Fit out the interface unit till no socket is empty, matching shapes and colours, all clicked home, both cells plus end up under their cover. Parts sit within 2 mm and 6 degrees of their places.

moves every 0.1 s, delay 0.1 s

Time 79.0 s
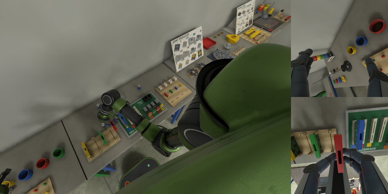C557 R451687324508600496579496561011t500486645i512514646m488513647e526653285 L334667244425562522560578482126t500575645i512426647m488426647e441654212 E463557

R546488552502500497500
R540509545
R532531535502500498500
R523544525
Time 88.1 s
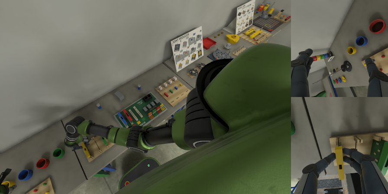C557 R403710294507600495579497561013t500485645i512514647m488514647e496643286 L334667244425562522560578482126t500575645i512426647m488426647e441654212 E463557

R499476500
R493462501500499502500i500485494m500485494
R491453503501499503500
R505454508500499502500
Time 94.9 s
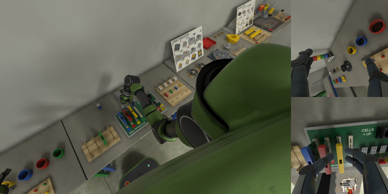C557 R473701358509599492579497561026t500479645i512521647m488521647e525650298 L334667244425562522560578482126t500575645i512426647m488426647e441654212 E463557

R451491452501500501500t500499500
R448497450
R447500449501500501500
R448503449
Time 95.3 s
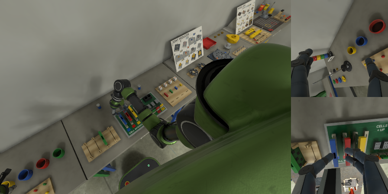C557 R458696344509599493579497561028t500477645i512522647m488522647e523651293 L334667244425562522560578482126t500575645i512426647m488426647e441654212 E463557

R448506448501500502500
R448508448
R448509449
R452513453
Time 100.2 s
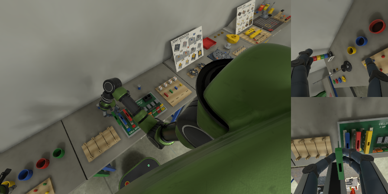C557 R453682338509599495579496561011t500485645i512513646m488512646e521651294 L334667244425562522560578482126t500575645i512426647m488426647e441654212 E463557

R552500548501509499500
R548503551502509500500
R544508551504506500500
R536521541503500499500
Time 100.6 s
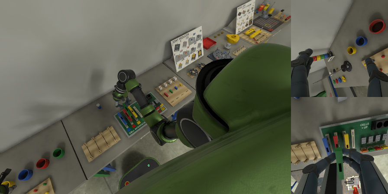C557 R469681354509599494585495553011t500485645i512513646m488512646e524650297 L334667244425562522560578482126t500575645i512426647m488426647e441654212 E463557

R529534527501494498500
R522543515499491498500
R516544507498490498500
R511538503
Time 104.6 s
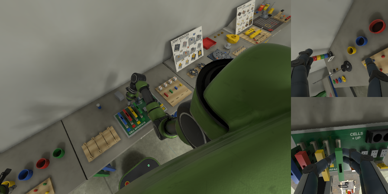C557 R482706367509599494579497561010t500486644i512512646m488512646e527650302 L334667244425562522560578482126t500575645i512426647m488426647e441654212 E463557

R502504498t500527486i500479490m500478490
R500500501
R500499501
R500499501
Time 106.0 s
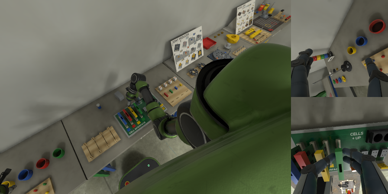C557 R482706367509599493579497561016t500482645i512516646m488516647e527649302 L334667244425562522560578482126t500575645i512426647m488426647e441654212 E463557

R505476501500502500500t500497501
R519472509500507500500
R535477517501511499500i500501500
R547490525507506497500t500499500
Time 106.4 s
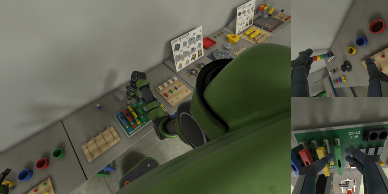C557 R484700367509599493580497560027t500477646i512521646m488522647e527649302 L334667244425562522560578482126t500575645i512426647m488426647e441654212 E463557

R551501528514496495500
R544507527521482493500
R535507524524471491500
R526505520524463490500
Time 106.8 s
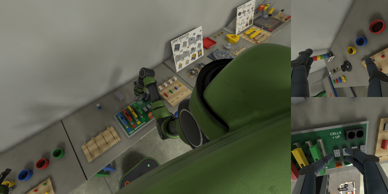C557 R498699376512599505580487559029t500477646i512522646m488522647e531650301 L334667244425562522560578482126t500575645i512426647m488426647e440654211 E463557

R521504516522459489500
R517504514518457489500
R516504512515456488500
R515503511511456487500
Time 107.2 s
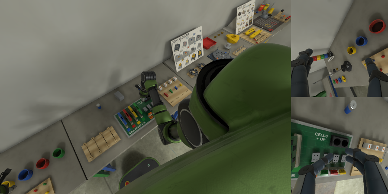C557 R506700383514593535547463580029t500477646i512522646m488522647e533652296 L334667244425562522560578482126t500575645i512426647m488426647e441654212 E463557

R515503508508455486500
R514502507504455485500
R514503505501455485500
R515503504498455484500
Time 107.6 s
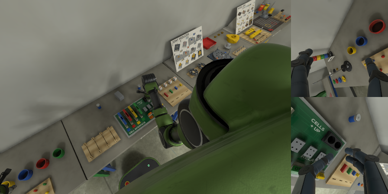C557 R510701387505587550498450587029t500477646i512522646m488522647e533653292 L334667244425562522560578482126t500575645i512426647m488426647e440654212 E463557

R516503504495456484500
R517502503491457483500
R518501503488458483500
R521502502484459482500
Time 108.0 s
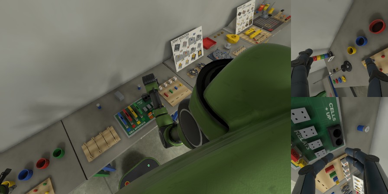C557 R515702388497588548454456577029t500477646i512522646m488522647e533652293 L334667244425562522560578482126t500575645i512426647m488426647e441654212 E463557

R524502503481460483500
R531504506479461484500
R537506512480461486500
R542508520487459490500
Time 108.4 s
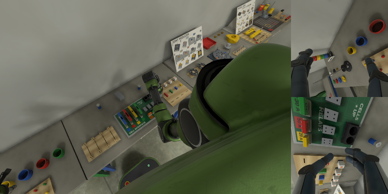C557 R522704389497596527414483549029t500477646i512522646m488522647e532651300 L334667244425562522560578482126t500575645i512426647m488426647e441654212 E463557

R545509526495456495500
R546509527500454499500
R546509525502453501500
R547509525503452501500
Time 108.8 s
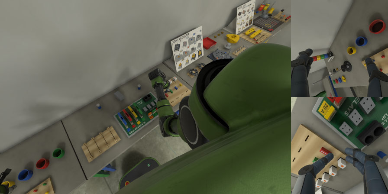C557 R536707396495599514400494505029t500477646i512522646m488522647e535650304 L334667244425562522560578482126t500575645i512426647m488426647e441654211 E463557

R549511526503454500500
R549516527504460499500
R545521524504469499500
R532527517503479500500
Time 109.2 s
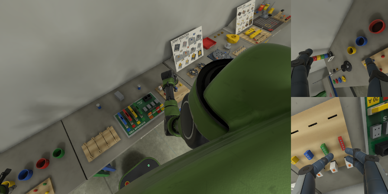C557 R549710403488599511409493460029t500477646i512522646m488522647e540649305 L334667244425562522560578482126t500575645i512426647m488426647e440654212 E463557

R518528508502488501500
R506522502
R501514499
hold
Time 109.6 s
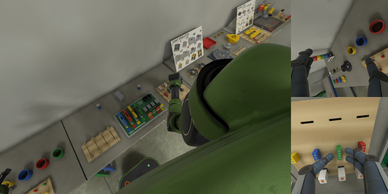C557 R559719408485599509421494439029t500477646i512522646m488522647e543648308 L334667244425562522560578482126t500575645i512426647m488426647e440654211 E463557

R500501499501500500500
hold
hold
Rt500504500i500496500m500495500
R500500499t500505500
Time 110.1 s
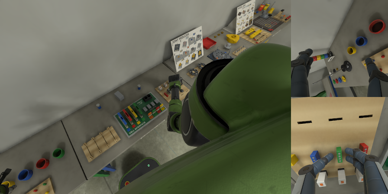C557 R559721409485598510421495439029t500477646i512522646m488522647e543648308 L334667244425562522560578482126t500575645i512426647m488426647e440654212 E463557

Rt500505500i500496500m500494500
Rt500505500i500495500m500494500
Rt500505500m500494500
Rt500505500i500495500m500494500
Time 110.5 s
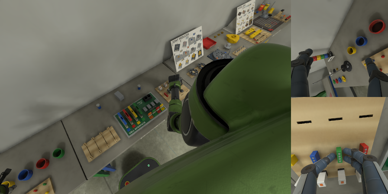C557 R559721409485598510421495439017t500482646i512517646m488516647e543648308 L334667244425562522560578482126t500575645i512426647m488426647e440654212 E463557

Rt500505500i500495500m500494500
Rt500503500i500495500m500494500
Rt500505498i500497499m500495498
R500498499t500516492i500489495m500487494
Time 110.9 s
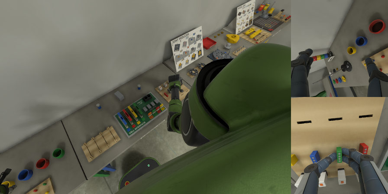C557 R559721409485598510421495439009t500486646i512513647m488511648e543648308 L334667244425562522560578482126t500575645i512426647m488426647e440654212 E463557

R500489499t500526485i500481490m500480489
R496478496t500528483i500479489m500477487
R485469488m500476488
R471467478500500501500t500526486i500479490m500476488
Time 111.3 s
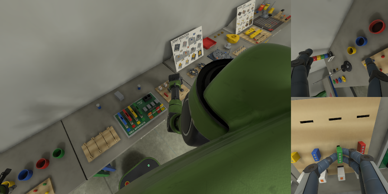C557 R559717408485598510421495439006t500489644i512512646m488511647e543648307 L334667244425562522560578482126t500575645i512426647m488426647e440654211 E463557

R457470469
R448474463499500502500
R443478459
R442481458498499502500
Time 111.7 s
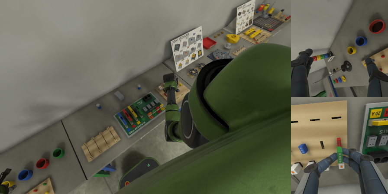C557 R545708399485598510421494439006t500489644i512512646m488511647e539652298 L334667244425562522560578482126t500575645i512426647m488426647e440654212 E463557

R442483457
R441484457498499502500
R441484457
R441484457498500502500
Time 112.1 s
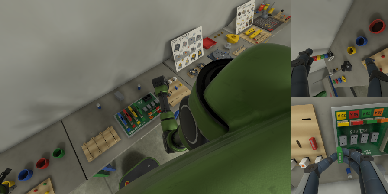C557 R526702386483598509422492438006t500489644i512512646m488511647e537654286 L334667244425562522560578482126t500575645i512426647m488426647e440654212 E463557

R441484458498500502500
R441484459498499503500
R442484459498499502500
R443484460498499502500
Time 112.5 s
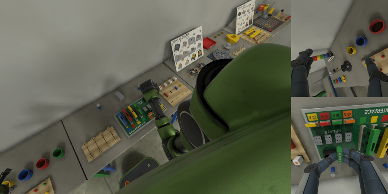C557 R507697373482598508422490438006t500489644i512512646m488511647e537654279 L334667244425562522560578482126t500575645i512426647m488426647e441654212 E463557

R448489462
R455495468
R469505477
R482512487499500501500
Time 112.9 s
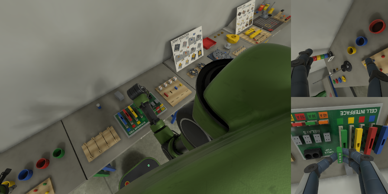C557 R491694361481598507422489438006t500489644i512512646m488511647e537654278 L334667244425562522560578482126t500575645i512426647m488426647e441654212 E463557

R493512494t500525486i500478489m500476487
hold
hold
hold
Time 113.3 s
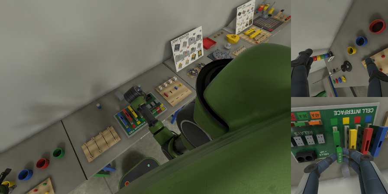C557 R488697359480598506422488438006t500489644i512512646m488511647e537654277 L334667244425562522560578482126t500575645i512426647m488426647e441654212 E463557

hold
R501502500500498500500
R502503500500496500500
R502503500
hold
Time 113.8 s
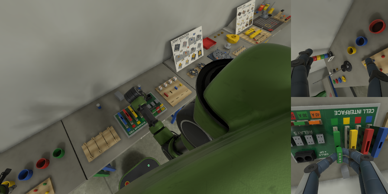C557 R488698359480598505424488436006t500489644i512512646m488511647e537654277 L334667244425562522560578482126t500575645i512426647m488426647e441654212 E463557

R501500500500499500500
hold
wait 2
R501503500
R501505500
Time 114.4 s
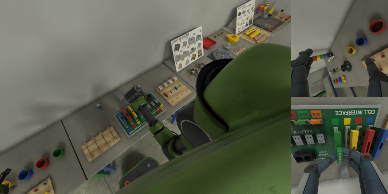C557 R488698359480598505425488435006t500489644i512512646m488511647e537654277 L334667244425562522560578482126t500575645i512426647m488426647e441654212 E463557

R501505500
hold
hold
hold
hold
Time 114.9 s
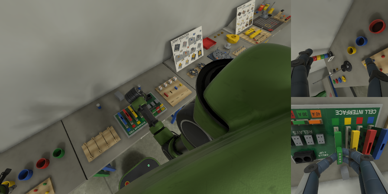C557 R488699359480598505425488435006t500489644i512512646m488511647e537654277 L334667244425562522560578482126t500575645i512426647m488426647e440654212 E463557

R501504500
R501507499
R501510499
R501512499
hold
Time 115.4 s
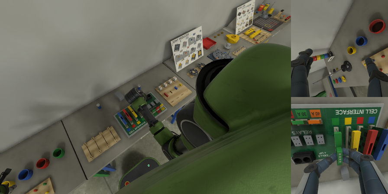C557 R488701360480598505425488435006t500489644i512512646m488511647e537654277 L334667244425562522560578482126t500575645i512426647m488426647e440654212 E463557

Rt500524487m500475487
R502503499
R502499499 L501499501
hold
